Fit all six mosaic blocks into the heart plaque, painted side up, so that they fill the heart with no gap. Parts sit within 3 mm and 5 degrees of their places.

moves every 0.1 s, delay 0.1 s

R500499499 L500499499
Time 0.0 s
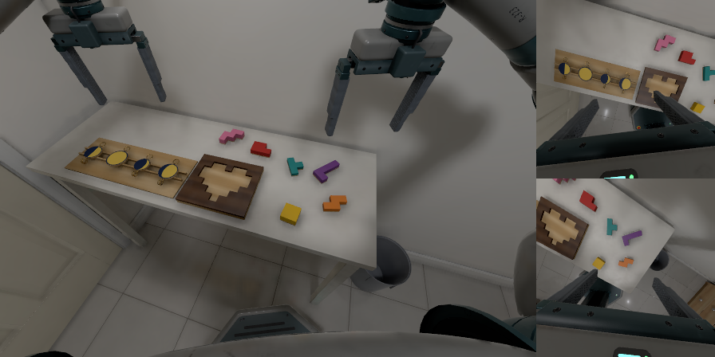C552 R547578342500600500600500510128e622549329 L418579370500600500600500510128e367548312

R507503496e508498493 L508502497500505500500e502497502
R517510491e522493482 L521508494500512500460e505491503
R530518485e538489467 L538515490500518500460e509483505
R541525480e549486453 L553520486500521500467e513479508
R547529478e552494447 L562524484500523500500e519473511
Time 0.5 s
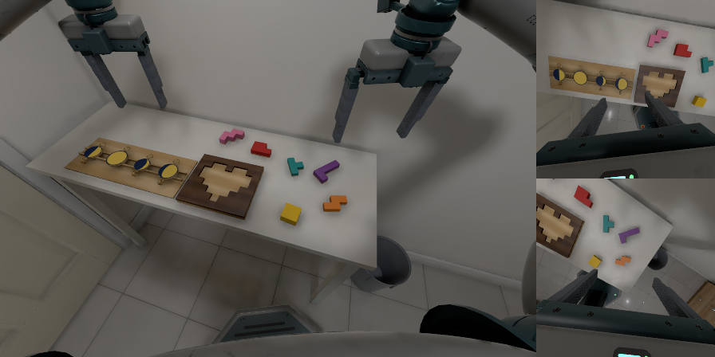C552 R555578338500600500599500511128e630542324 L427578365500600500600500498074e371541308

R550532477e549505445 L566526482500523500500e525478516
R550534477e545515444 L568526482500523499500e530490521
R551536477 L568526482500523499500e535501525
R551535477 L568526483500523499500
R550534477 L568527482500523499500
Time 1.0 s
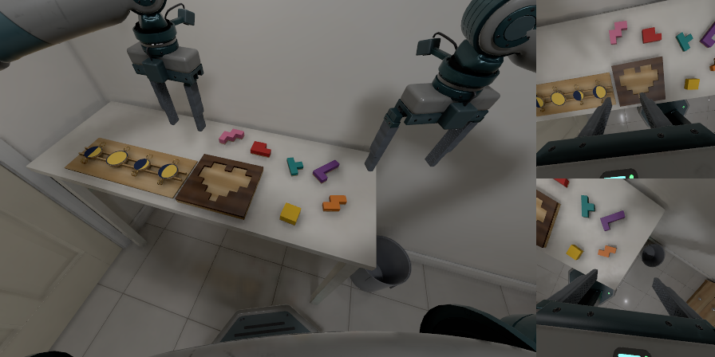C552 R570591328500600500600500510128e645544300 L449588359499600500594501466065e376534316

R550532477 L568528482500523499500
R549531477 L569529482500523499500
R545528479 L569528482500524499500
R540525482 L568528481500524499500e556516524
R529518486 L568527480500524499500e556515521
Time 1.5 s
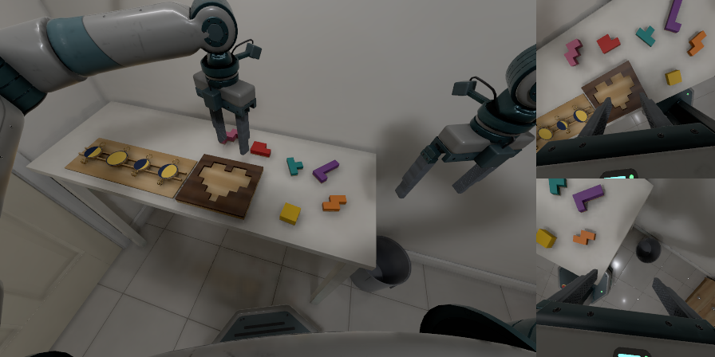C552 R589604320499600500600501510128e657549274 L477600353499600500578500438065e394539327

R517510491 L567527481500523499500e560516519
L567527481500523499500e560516516
L568528483500523499500
L568528482500523499500
L568528481501523499500
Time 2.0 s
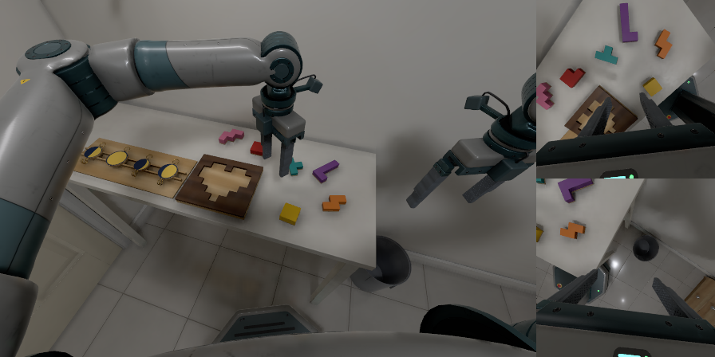C552 R595608317500600500600500510128e660550263 L504611346500600499554500416065e417545335

L568527480501523499500
L568525481501524499500
L566524483501524499500
L563524484501523499500
L554525485501523499500
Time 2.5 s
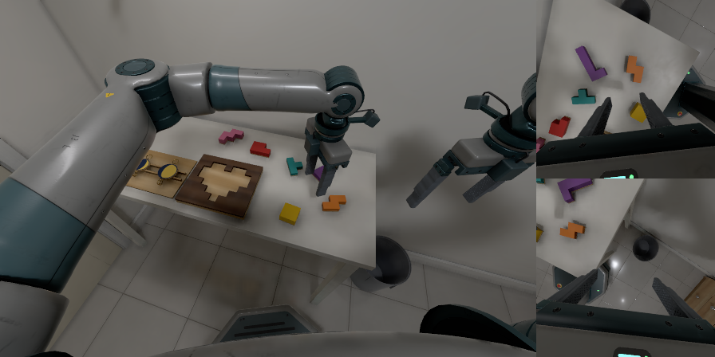C552 R597612320500600500600500510128e662554266 L533626342500600500524500403065e446557339

L544526487500523500500
L530521491500519500500
hold
L506505497
L501500498501502499500
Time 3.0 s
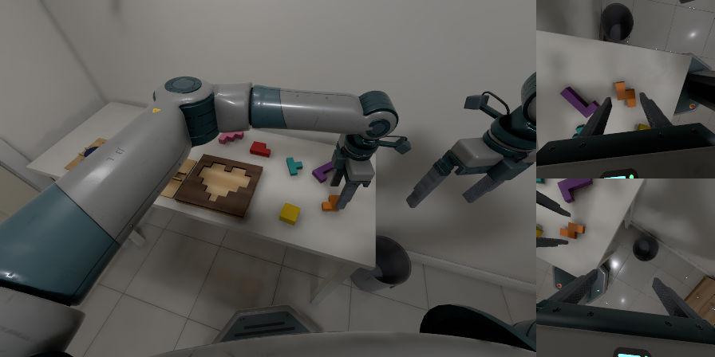C552 R597612320500600500600500510128e661554266 L547635339499600499499499400065e462563336

hold
hold
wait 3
R498498499
L498498498
hold
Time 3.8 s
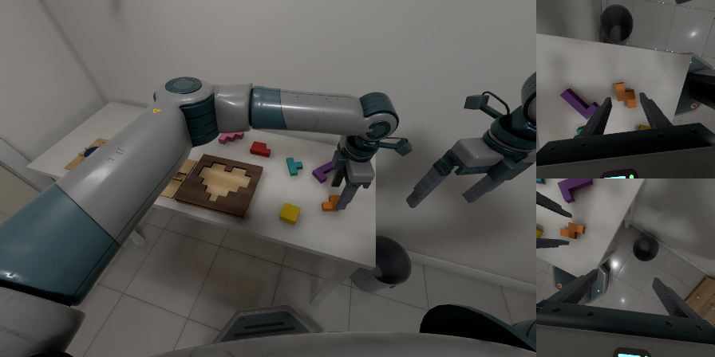C552 R597612320500600500600500509128e662554266 L548635338500600500498500400065e463563336

hold
hold
L500500499
L499505499
L498510498
L497516499
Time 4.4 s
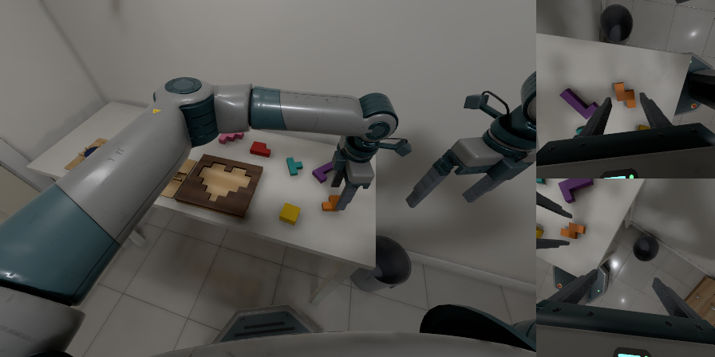C552 R597612320500600500600500510128e662554266 L547636338500600500498500400065e463563336

L497518499
L498518499
L499514498
L499510498
L499506498
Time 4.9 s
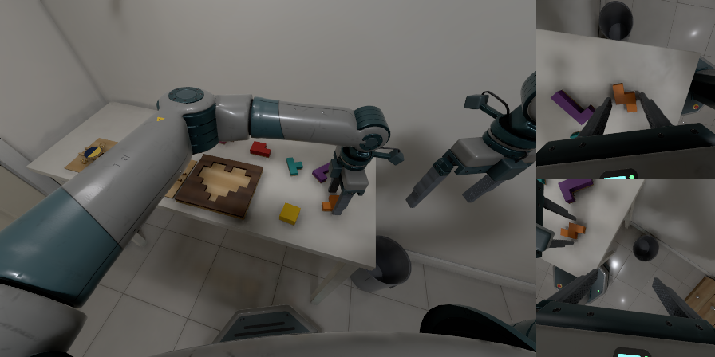C552 R597612320500600500600500510128e662554266 L547642338500600500498500400065e462568336

hold
L499501499
hold
L499500499500500500470
hold
